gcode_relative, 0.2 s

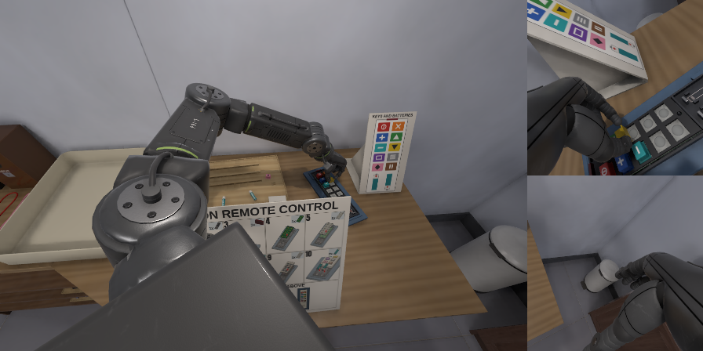R 505 -161 380, 0 0 -100, 100 0 0, 81, tips 13 -10 103, 18 89 104, 3 89 105, -11 90 102, -24 88 86. L 566 284 52, -4 -11 -99, -96 27 1, 7, tips 13 -25 104, 13 -53 104, 5 -36 62, -8 -34 55, -18 -33 49. Base. Head 53 49. Camera 101 62 599, 39 52 -76, 80 -61 0

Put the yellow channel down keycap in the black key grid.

T1 G91 G1 X0.1 Y0.3 Z0.0
T2 G91 G1 X1.0 Y2.7 Z-4.2 A-2.8 B0.6 C-0.2 S7.3
T2 M100 (thumb) -0.5 -1.6 0.6
T2 M100 (index) -0.5 0.7 0.0
T2 M100 (middle) 0.0 0.1 -0.4
T2 M100 (ring) 0.0 0.0 -0.3
T2 M100 (little) -0.1 0.0 -0.3
